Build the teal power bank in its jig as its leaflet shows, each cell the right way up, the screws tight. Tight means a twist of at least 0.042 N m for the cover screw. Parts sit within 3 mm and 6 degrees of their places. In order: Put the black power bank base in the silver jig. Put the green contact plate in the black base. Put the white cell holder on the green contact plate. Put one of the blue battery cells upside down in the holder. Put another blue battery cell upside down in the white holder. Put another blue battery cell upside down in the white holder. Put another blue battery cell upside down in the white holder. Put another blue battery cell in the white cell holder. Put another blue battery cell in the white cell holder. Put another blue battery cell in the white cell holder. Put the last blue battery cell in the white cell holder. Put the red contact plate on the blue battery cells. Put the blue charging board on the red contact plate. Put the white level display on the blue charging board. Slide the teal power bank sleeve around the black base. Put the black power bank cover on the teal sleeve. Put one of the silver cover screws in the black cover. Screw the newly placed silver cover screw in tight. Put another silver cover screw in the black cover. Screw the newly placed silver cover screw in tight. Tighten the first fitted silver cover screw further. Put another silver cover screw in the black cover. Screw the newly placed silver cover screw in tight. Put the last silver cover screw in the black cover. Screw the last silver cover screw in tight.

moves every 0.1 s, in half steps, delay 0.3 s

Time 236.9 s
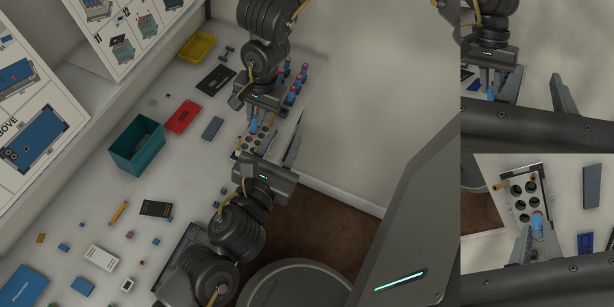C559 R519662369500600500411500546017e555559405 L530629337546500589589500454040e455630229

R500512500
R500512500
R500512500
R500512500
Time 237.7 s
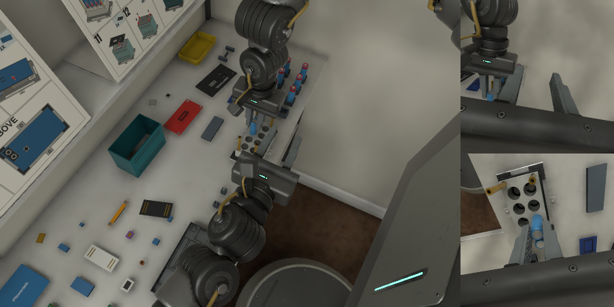C559 R519667369500600500411500546017e554563405 L530629337546500589589500454040e455630229

R502508499
R499506498
hold
hold
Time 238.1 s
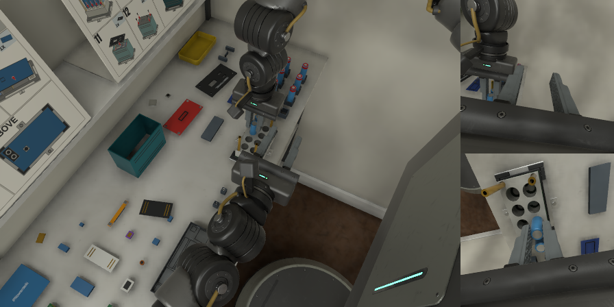C559 R519669369500600500411500546017e554564405 L530629337546500589589500454040e455630229

hold
R500502500498500501514
R500502500498500501510
hold
hold
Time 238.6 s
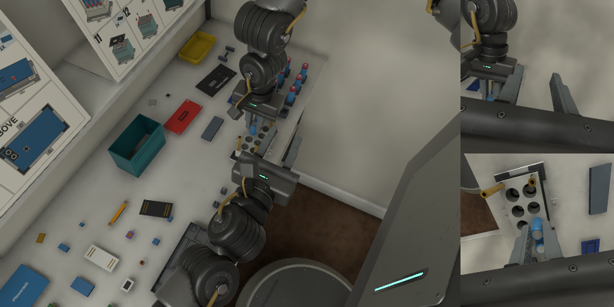C559 R519669369500600500411500546017e554565405 L530629337546500589589500454040e455630229

hold
hold
hold
hold
